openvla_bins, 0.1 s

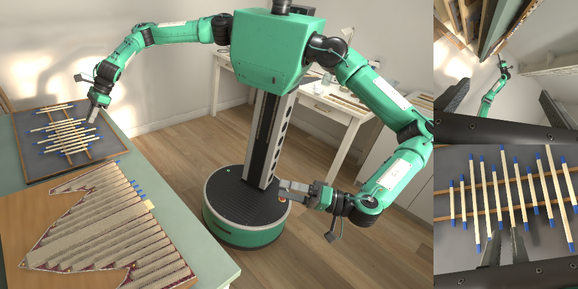R -518 -106 1030, -46 86 22, -62 -49 61, 16. L 189 127 718, -93 -20 30, -20 -40 -89, 110. Base. Camera 628, 8 -81 -57

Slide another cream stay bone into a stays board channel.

116 123 141 128 129 129 37 128 128 128 128 128 128 255 128 128 128
